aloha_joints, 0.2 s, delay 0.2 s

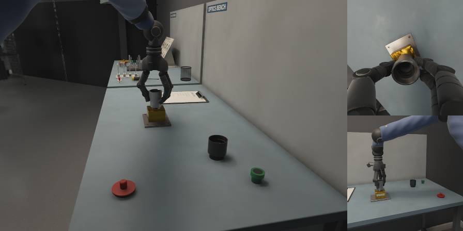R joints -18 141 2 98 -58 43 -144, 682 -626 956, 1 0 -100, -10 -100 0, 41, tips 0 -33 177, 15 30 178, -15 30 178. Torso joints 420. Base. Camera -209 -893 1244, 91 19 -37, 21 -98 1
[-0.312, 2.454, 0.041, 1.703, -1.015, 0.754, -2.515, 0.27, 0.000, -0.033, 0.177, 0.015, 0.030, 0.178, -0.015, 0.030, 0.178, 0.420, 0.000, 0.000, 0.000]

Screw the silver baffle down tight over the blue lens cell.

[-0.329, 2.391, 0.129, 1.691, -1.128, 0.709, -1.970, 0.15, 0.000, -0.018, 0.173, 0.015, 0.018, 0.175, -0.015, 0.020, 0.176, 0.421, 0.000, 0.000, 0.000]
